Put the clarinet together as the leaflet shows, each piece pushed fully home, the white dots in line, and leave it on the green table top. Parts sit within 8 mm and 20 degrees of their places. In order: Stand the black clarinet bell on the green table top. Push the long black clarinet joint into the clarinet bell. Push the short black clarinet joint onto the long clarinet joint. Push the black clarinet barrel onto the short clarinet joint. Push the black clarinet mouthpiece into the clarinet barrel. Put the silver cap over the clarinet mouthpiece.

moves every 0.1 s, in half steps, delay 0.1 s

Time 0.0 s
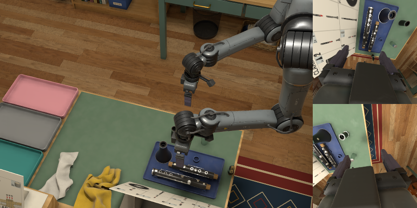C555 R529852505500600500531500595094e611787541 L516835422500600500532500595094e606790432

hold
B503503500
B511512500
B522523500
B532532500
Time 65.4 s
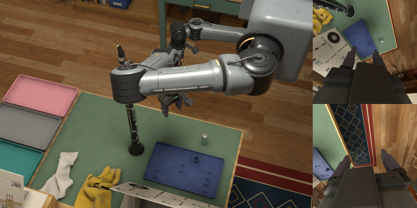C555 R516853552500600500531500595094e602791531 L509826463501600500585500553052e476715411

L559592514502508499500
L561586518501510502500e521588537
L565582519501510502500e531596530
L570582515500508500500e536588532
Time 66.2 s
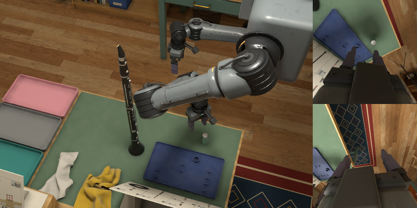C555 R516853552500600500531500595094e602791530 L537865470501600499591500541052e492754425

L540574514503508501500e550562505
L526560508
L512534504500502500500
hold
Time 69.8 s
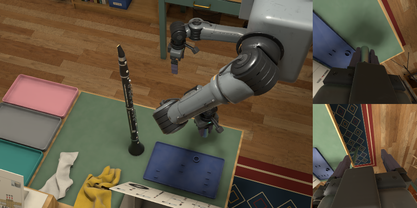C555 R516853552500600500531500595094e602791530 L542876473501600500593499537029e502767420

L464396493e458456476
L462392493e458454480
L462394493e460452486
L460398494e460444492
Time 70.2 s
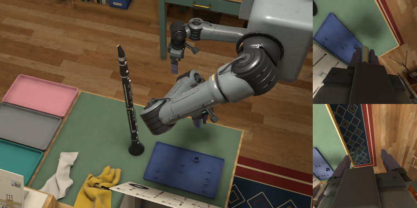C555 R516853552500600500531500595094e602791530 L534853472501600501593499537029e493757415

L458398495e450420508
L456396495e442392523
L456396495e444374527
L460398494e453368517
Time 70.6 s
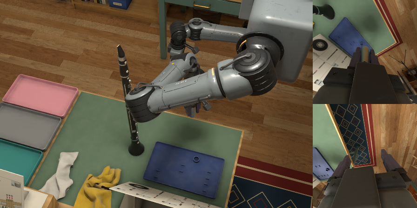C555 R516853552500600500531500595094e602791530 L525830471500600501593499537029e481735417

L461398492e469380502
L460396492e480382490
L456396493e488388477
L454396496e498386473
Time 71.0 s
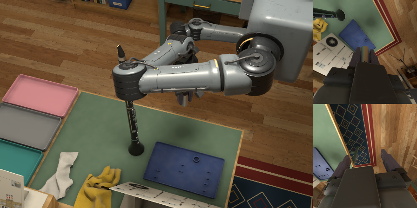C555 R516853552500600500531500595094e602791531 L516807469501600500593499537029e476709415

L454398496e507390470
L456398493e515402461
L456398493500500500500e522398457
L454398494e528404457
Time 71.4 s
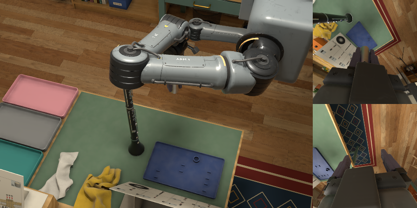C555 R516853552500600500531500595094e602791530 L506785468501600500593499537029e479686407

L454398496
L456398495e535428459
L454398496e542422467
L454398496e546422474
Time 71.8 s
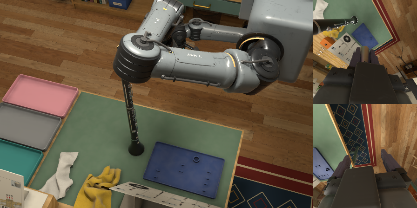C555 R516853552500600500531500595094e602791530 L496762467500600500593499537029e486668398

L454402496e548430478
L452404495e549432484
L449406493e550438492
L446404497e551438502
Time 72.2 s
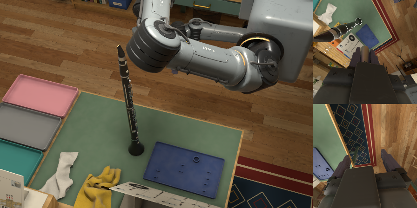C555 R516853552500600500531500595094e602791530 L485740466501600500593499537029e497653393

L442406496e548444512
L436412496e538454521
L428448498
L425486503
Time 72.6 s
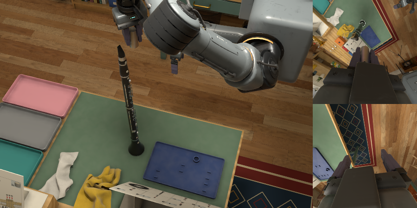C555 R516853552500600500531500595094e602791530 L471723465501600501593499537029e505644397

L449514504
L476526504
L492520502
L498508501
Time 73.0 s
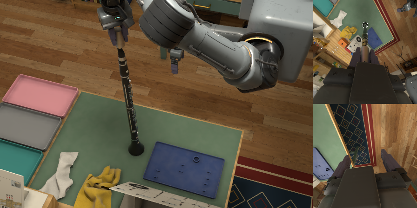C555 R516853552500600500531500595094e602791530 L464726466501600500593499537029e502646401

hold
hold
L499502504
L496506508
L497514505
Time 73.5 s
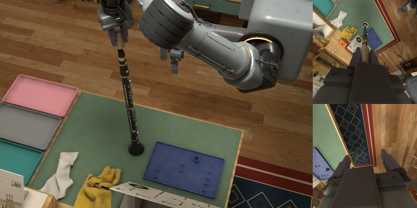C555 R516853552500600500531500595094e602791530 L464727467501600500593499537029e501647402

L501518502
L500512500
L500504500
hold
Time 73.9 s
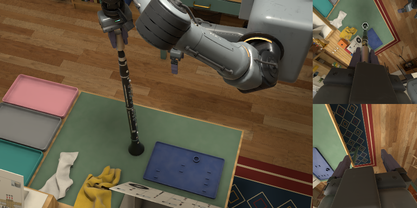C555 R516853552500600500531500595094e602791530 L464729467501600500593499537029e500648401

hold
L501520502
L503538501
L502546499e487514498
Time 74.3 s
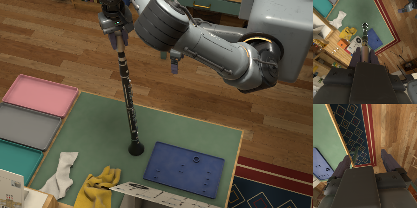C555 R516853552500600500531500595094e602791530 L464734467501600500593499537029e498650401

L501544497
L502536499
L502530499
L500524500
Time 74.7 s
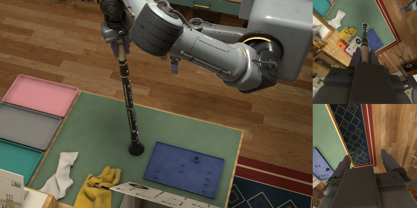C555 R516853552500600500531500595094e602791531 L464742467501600500593499537029e496653401

L500520500
L500516500
L499518498
hold
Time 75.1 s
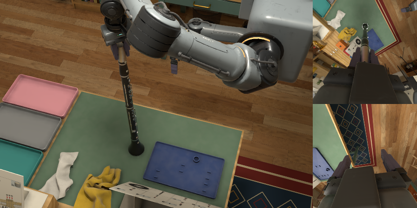C555 R516853552500600500531500595094e602791531 L464743467500600500593500537029e495654401

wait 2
L504512499500500500515
L504508499500500500516
L504506499
hold
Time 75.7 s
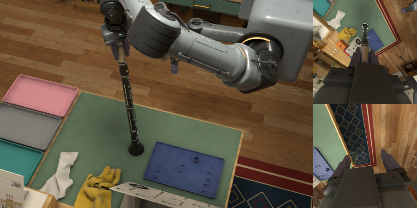C555 R516853552500600500531500595094e602791531 L464743467500600500593500537029e495654401

hold
hold
hold
L500494500500500500508
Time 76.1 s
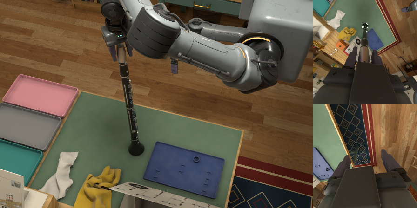C555 R516853552500600500531500595094e602791530 L464744467501600500593499537045e495654401

L500470500
L500442500e525470500
L505420496
L517414488
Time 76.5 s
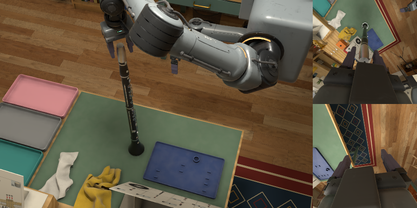C555 R516853552500600500531500595094e602791530 L464735467500600500593499537053e499649400

L546434472
L574460457e540482441
L587480451e540492430
L587488451e536500429
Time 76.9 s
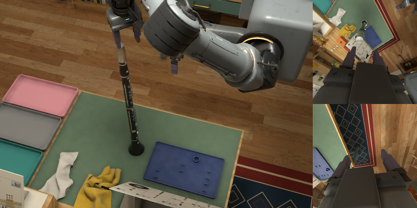C555 R516853552500600500531500595094e602791530 L476723460500600500593500537053e508645389

L579492457
L563494467
L536496482
hold
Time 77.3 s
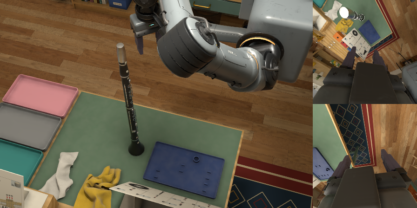C555 R516853552500600500531500595094e602791530 L491721451500600500593500537053e513646378

hold
L500502500
hold
hold
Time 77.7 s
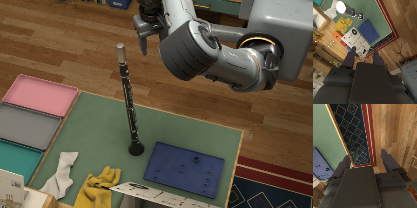C555 R516853552500600500531500595094e602791530 L492721451500600500593500537053e513646378

hold
hold
hold
hold
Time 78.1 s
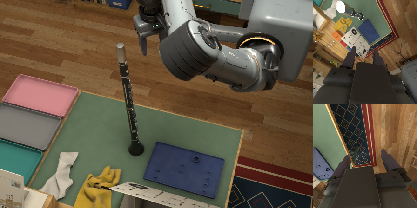C555 R516853552500600500531500595094e602791530 L492721451501600500593499537053e513646378

hold
hold
hold
hold
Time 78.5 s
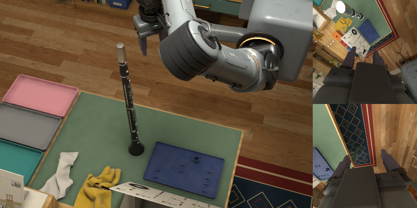C555 R516853552500600500531500595094e602791530 L492721451501600500593499537053e513646378

done
